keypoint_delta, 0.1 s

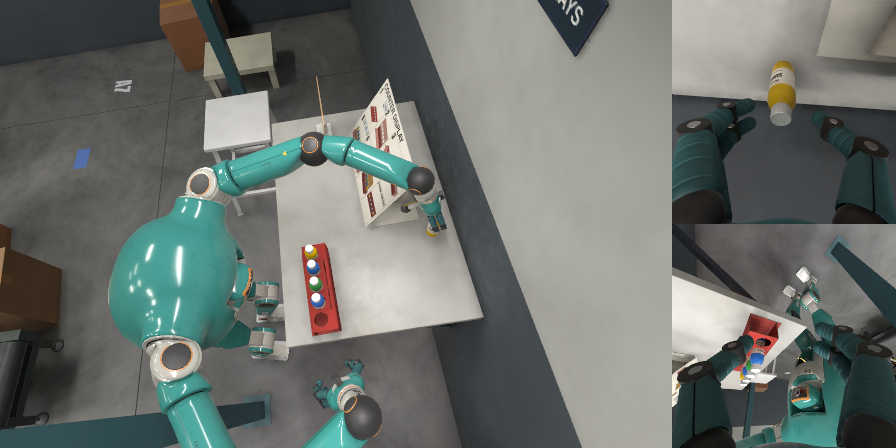R -75 935 31, -28 90 32, -77 -1 -64, 67, tips 0 -43 145, 12 42 147, -12 41 146. L 237 980 497, 34 94 5, -16 0 99, 62, tips 0 40 145, 12 -40 146, -12 -40 147. Base. Camera 1928, -7 90 44, 100 8 0

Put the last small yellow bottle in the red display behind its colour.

R500500500504500503497500497t500500500m500500500 L506535499502500489498500512t500490499i500508499m500508499
